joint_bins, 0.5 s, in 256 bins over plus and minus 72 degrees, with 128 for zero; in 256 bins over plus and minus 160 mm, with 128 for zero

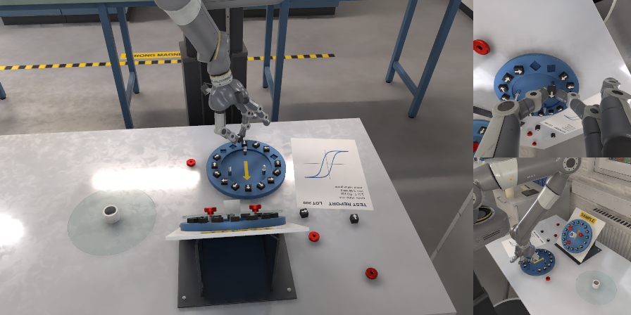R joints 27 74 6 146 -1 -53 -124, 269 13 824, 19 22 -96, -55 83 8, 12, tips 0 -19 175, 30 102 174, 0 16 177, -30 94 176. Torso joints 960. Base. Camera 1176 -184 1600, -71 15 -69, 20 98 1

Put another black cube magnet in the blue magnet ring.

128 139 123 122 127 121 126 1 128 128 128 128 128 128 128 128 128 128 128 128 128 128 128 128
